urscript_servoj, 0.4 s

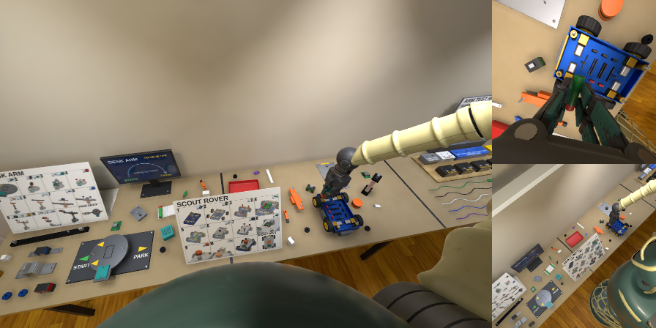R joints 128 58 8 114 91 38 -54, 564 -485 915, 1 1 -100, -100 -10 -1, 17. Torso joints 826. Base. Camera 128 -16 1673, 66 -12 -74, -18 -98 0
servoj([2.2412, 1.0080, 0.1359, 1.9982, 1.5887, 0.6682, -0.9464])
rq_move(216)
set_torso([0.826])
set_base([0.000, 0.000, 0.0000])

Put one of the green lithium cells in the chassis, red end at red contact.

servoj([2.1504, 1.0560, 0.1142, 1.9139, 1.5515, 0.6030, -0.9162])
rq_move(255)
